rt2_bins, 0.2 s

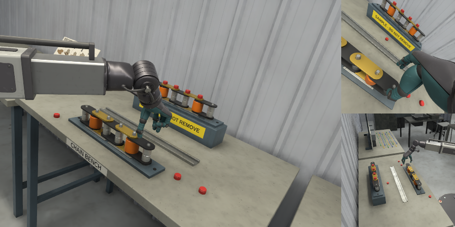R 697 -222 970, -1 6 -100, 98 19 0, 72, tips 15 3 122, 23 91 122, 6 89 123, -9 32 79, -18 32 70. Base. Camera 178 -720 1311, 73 59 -35, 68 -71 21

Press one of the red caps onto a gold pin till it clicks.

0 139 91 120 125 128 130 93 128 132 128 128 128 128 128 127 128 128 128 128 128 128 128 128 128 128
